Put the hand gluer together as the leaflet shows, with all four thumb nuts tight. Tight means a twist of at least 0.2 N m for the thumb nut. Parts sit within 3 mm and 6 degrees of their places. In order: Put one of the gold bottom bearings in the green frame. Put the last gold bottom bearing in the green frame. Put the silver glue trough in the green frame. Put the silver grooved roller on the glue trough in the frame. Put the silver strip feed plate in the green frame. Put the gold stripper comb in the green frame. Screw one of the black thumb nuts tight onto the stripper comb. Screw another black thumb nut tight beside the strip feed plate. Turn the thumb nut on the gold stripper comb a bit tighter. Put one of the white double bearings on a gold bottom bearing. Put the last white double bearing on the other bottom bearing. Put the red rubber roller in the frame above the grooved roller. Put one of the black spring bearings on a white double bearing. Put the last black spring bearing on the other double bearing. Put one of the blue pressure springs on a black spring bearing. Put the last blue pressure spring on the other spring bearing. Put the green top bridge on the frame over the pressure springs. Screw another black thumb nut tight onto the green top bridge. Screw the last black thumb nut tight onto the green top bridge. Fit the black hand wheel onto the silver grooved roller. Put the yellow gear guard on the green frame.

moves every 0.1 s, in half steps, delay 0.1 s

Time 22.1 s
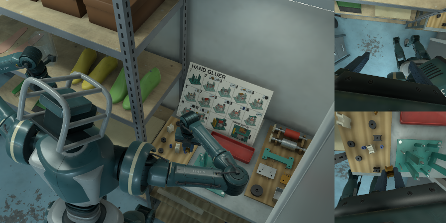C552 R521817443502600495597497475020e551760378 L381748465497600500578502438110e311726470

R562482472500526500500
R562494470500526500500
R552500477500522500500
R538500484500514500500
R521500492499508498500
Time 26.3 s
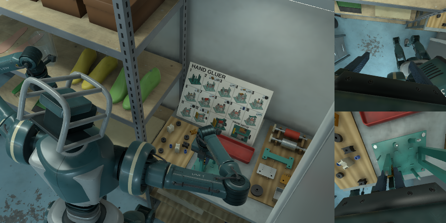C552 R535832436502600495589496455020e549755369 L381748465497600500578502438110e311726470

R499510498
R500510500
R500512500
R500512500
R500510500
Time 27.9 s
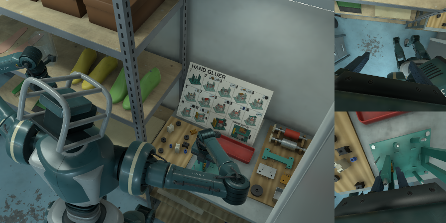C552 R535837436502600496589496455031e549756370 L381748465497600500578502438110e311726470

hold
R499484498
R499466498500500500505
R500446500
R501432502
R500426503498500501497
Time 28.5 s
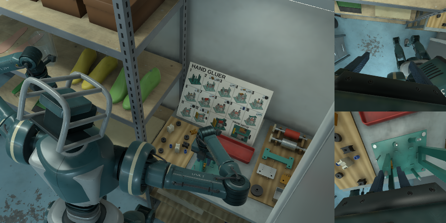C552 R535828436502600496589496455036e549753367 L381748465497600500578502438110e311726470

R495432506498502501500
R482450523500512500500
R472470543500522500500
R476496559498526501500
R491518569500528500500
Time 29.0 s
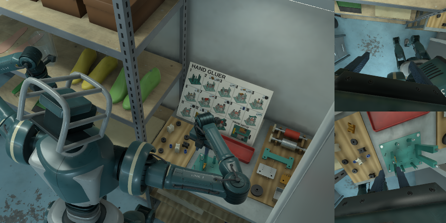C552 R531814442501600495584497445033e550758375 L381748465497600500578502438110e311726470

R495526571500528500500e503542572
R495526568500528500500
R495524568500528500500
R494526566500528500500
R495528568502528499500
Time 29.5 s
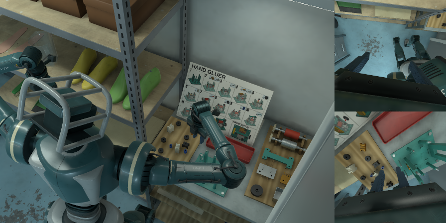C552 R528821462499600494564496423033e549769395 L381748465497600500578502438110e311726470

R494530569502528499500
R496528570502528499500
R497530567502528499500
R497544557502522499500
R495556548500514500500
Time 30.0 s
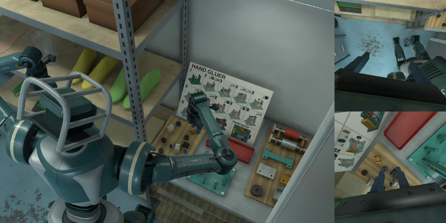C552 R526829479498600495544496410033e544777411 L381748465497600500578502438110e311726470

R496562542500510500500
R497560537502508499500
R499552523
R501540509
R500530500
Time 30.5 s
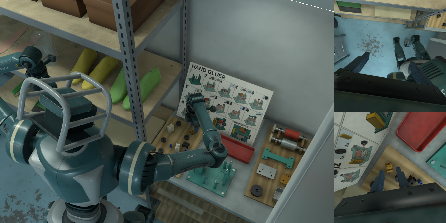C552 R525844488498600495537496407033e538783418 L381748465497600500578502438110e311726470

R499522498
R500518500
R500516500
R500510500
hold
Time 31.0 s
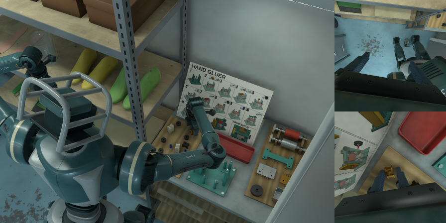C552 R525850488498600495537496407033e537785418 L381748465497600500578502438110e311726470

hold
R500500500501500502495
hold
R500500500500502500495
R500500500500500500495
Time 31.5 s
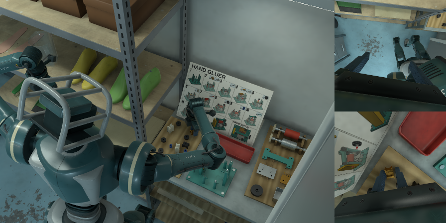C552 R525850488498600496537497407025e538785418 L381748465497600500578502438110e311726470

R500500500500500500495
R500500500500500500495
R500500500500500500495
hold
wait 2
R500482497
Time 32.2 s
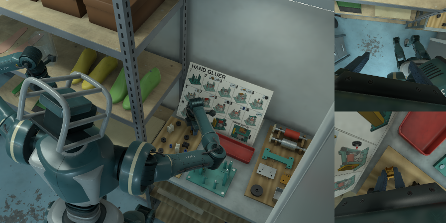C552 R525850488498600496537497407020e538785418 L381748465497600500578502438110e311726470

R502462493
R510442483500498500500
R516432474500494500500
R522436459500488500500
R527444446497482500500
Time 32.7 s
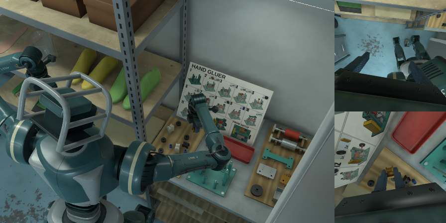C552 R528836482498600496542497409020e543779411 L381748465497600500578502438110e311726470

R528448440498480501500
R528448440498480501500
R530450439500478500500
R531450440500478500500
R533448436498478501500
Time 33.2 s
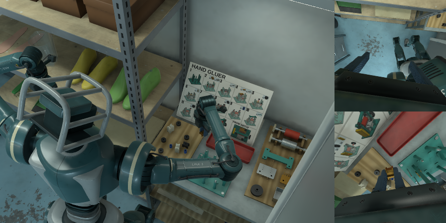C552 R537821466499600496559497419020e550769395 L381748465497600500578502438110e311726470

R533448436498478501500
R532458435500478500500
R532470432499478498500
R534484428499476498500
R534494425498476501500
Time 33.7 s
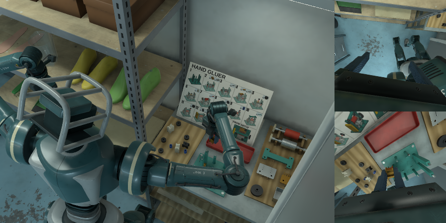C552 R547812447501600495575496434020e550758375 L381748465497600500578502438110e311726470

R536500424498476501500
R536502424500476500500e480458428
R533500424500476500500
R530500426500478500500
R530508443500486500500
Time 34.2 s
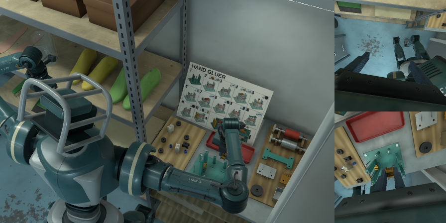C552 R557812427501600496588497452020e545745356 L381748465497600500578502438110e311726470

R527518466
R517518485
R506516495
R502516499
R500514500
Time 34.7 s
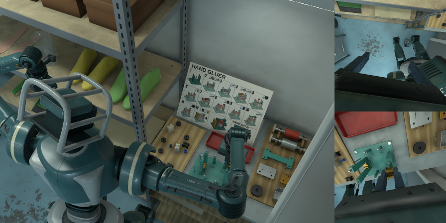C552 R561817422501600495589497454020e543743354 L381748465497600500578502438110e311726470

R500508500
hold
hold
R498500501
R500502503500498500500
R502504506
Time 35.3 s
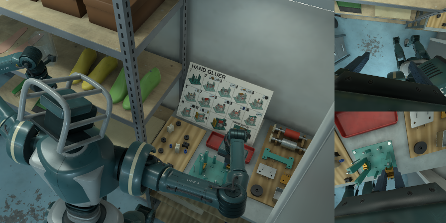C552 R561818422501600495589497455020e543743355 L381748465497600500578502438110e311726470

R501504504
hold
R500504500
R500508500
R500510500
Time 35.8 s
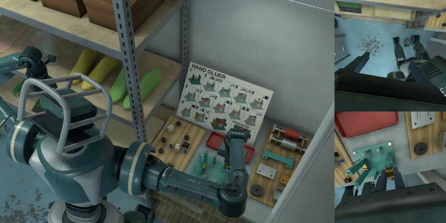C552 R561819423501600495589497455020e544744355 L381748465497600500578502438110e311726470

R499510498
R500510500
R500510500
R500510500
R500510500
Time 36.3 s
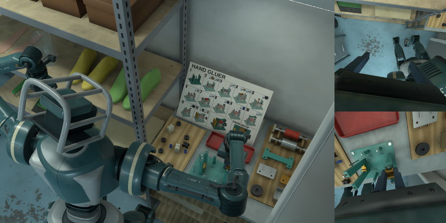C552 R561822423501600495589497455020e544744356 L381748465497600500578502438110e311726470

R500510500
R500510500
R500512500
R500512500
R501512502
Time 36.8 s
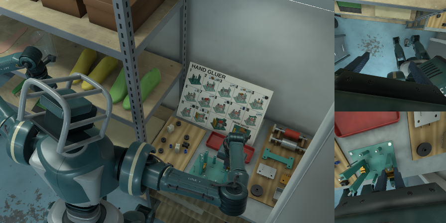C552 R561825423501600495589497455020e545745357 L381748465497600500578502438110e311726470

R501510502
R501510502
R501512502
R501512502
R501510502
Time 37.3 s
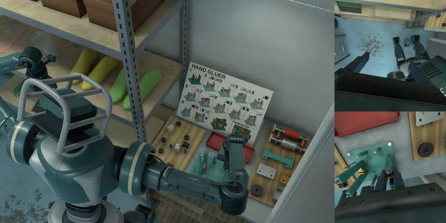C552 R561828423501600495589497455020e545746358 L381748465497600500578502438110e311726470

R501510502
R501512502
R501512502
R500510503
R500510503
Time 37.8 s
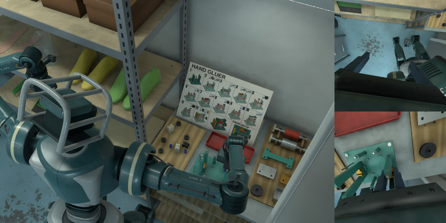C552 R561831423501600495589497455020e546746359 L381748465497600500578502438110e311726470

R501512502
R501512502
R500510500
R500510500
R500512500
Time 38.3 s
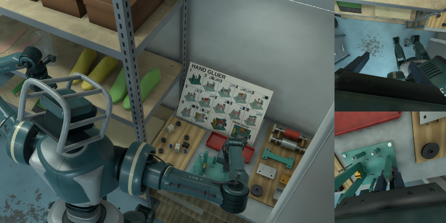C552 R561834423501600495589497455020e546747359 L381748465497600500578502438110e311726470

R500512500
R500510500
R500508500
hold
hold
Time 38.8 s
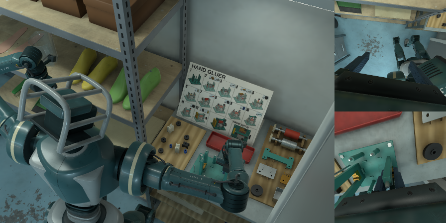C552 R561837423501600495589497455020e546748360 L381748465497600500578502438110e311726470

R500500500
hold
R500500500500500500514
R500500500500500500511
hold
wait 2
